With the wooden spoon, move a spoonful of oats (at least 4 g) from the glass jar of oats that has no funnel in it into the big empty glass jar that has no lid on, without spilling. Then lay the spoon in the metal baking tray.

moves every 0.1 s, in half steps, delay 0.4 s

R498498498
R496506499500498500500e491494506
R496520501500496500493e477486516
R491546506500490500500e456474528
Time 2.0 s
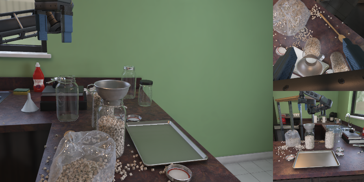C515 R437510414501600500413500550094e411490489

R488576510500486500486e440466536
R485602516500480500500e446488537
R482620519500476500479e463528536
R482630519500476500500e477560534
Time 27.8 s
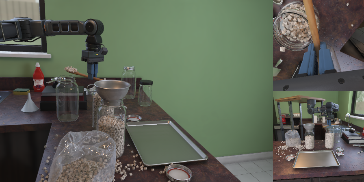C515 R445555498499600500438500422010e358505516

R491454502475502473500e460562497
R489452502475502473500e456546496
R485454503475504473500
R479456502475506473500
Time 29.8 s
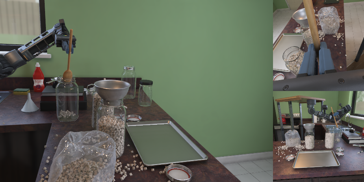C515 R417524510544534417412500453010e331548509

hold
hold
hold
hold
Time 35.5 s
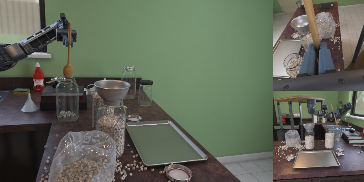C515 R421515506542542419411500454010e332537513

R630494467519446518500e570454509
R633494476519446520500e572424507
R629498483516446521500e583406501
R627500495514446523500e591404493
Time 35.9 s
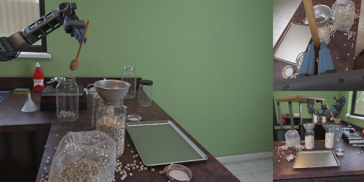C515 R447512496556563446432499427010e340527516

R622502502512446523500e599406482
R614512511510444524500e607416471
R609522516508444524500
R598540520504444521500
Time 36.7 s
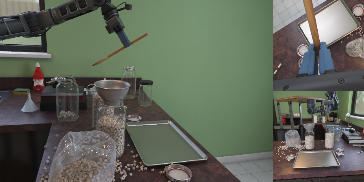C515 R494517497551586498498499400010e379494509

R549592519495442515500
R537594517493442515500
R528594511491440515500
R517592507492442513500
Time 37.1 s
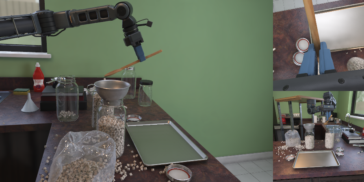C515 R509535502537592515538500408010e399495499

R510594502490442512500
R501594494488442510500
R497592485486442508500
R490594476484442507500
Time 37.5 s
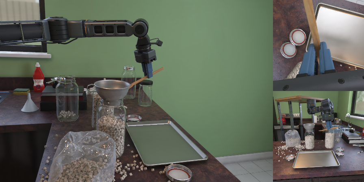C515 R516555505519596520573500431010e415503488

R486590467485444505500
R482592456485444503500
R479590451485446503500
R480594443484448501500
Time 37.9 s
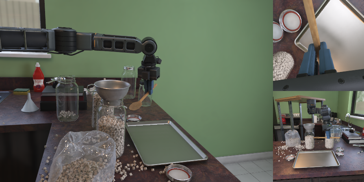C515 R516575503506599515594500467010e424514479

R482596442486454499500
R486592453490466498500
R490586466492476499500
R493568482
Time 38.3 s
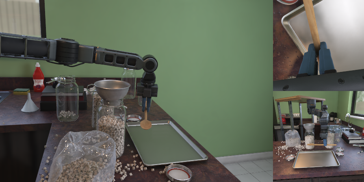C515 R513596492499600505600500507010e425525476

R497548493
R498528498500500498500
R498516500
hold
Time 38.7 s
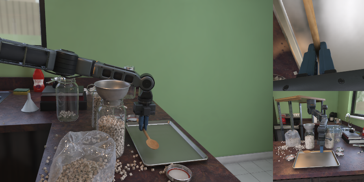C515 R511614485500600499597501525010e424536474

hold
hold
hold
R496504499500500500524
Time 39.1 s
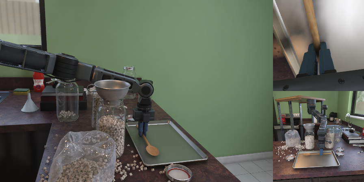C515 R511618485500600499597500525010e424538473

hold
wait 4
R496502497
R496492497
R496476497
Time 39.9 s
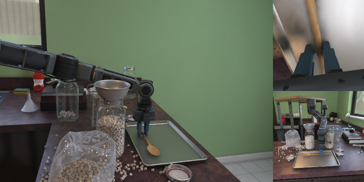C515 R511618485500600500597500525034e424538473

R496446499
R498422500
R498404500
R498398498
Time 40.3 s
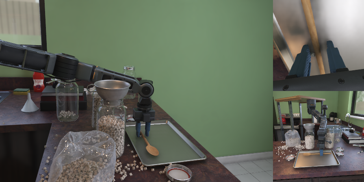C515 R511618485500600499597500525034e424537474

R498406498
R498426500
R498458500e502486502
Re502500498
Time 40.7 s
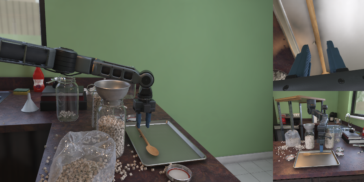C515 R511599485501600500597499525034e422528480

hold
R498496498
hold
hold
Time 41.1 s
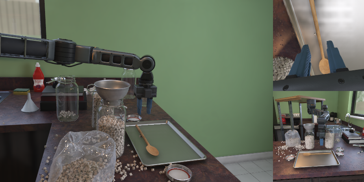C515 R511589485500600499597500525034e421523481

R496496499
hold
hold
hold
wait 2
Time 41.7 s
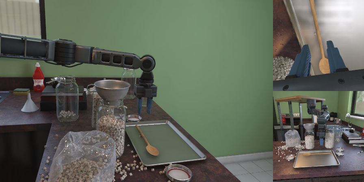C515 R511589485500600499597500525034e421523481

hold
hold
hold
hold
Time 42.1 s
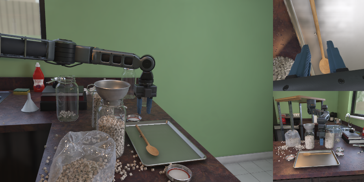C515 R511589485500600499597500525034e421523481

hold
hold
hold
hold
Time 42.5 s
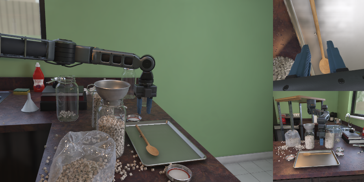C515 R511589485500600499597500525034e421523481

done
